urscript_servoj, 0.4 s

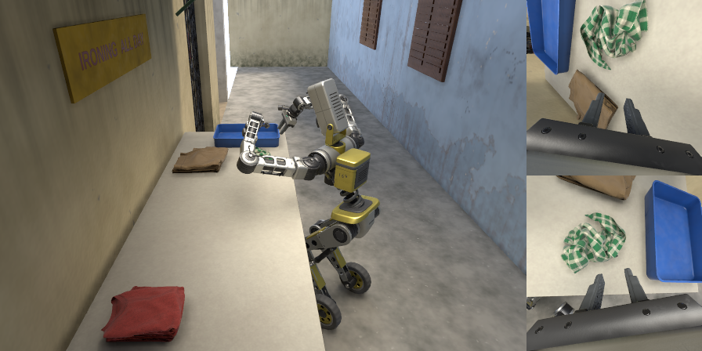R joints 128 37 -98 109 -84 76 12, 466 -88 199, 53 15 -84, 77 -51 39, 36. L joints 110 57 -77 111 -87 85 -69, 470 196 199, 51 -22 -83, -66 51 -54, 36. Torso joints 233. Base. Camera -801 1510 923, 59 -67 -45, -75 -66 -1
servoj([2.2321, 0.6466, -1.7028, 1.9008, -1.4687, 1.3306, 0.2156]) # right
rq_move(171) # right
servoj([1.9234, 0.9890, -1.3438, 1.9339, -1.5144, 1.4873, -1.1972]) # left
rq_move(172) # left
set_torso([0.233])
set_base([0.000, 0.000, 0.0000])

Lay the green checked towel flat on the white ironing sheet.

servoj([2.2325, 0.6543, -1.7021, 1.9054, -1.4694, 1.3300, 0.2130]) # right
servoj([1.9243, 0.9844, -1.3442, 1.9338, -1.5161, 1.4888, -1.1931]) # left
set_base([0.007, 0.000, 0.0682])
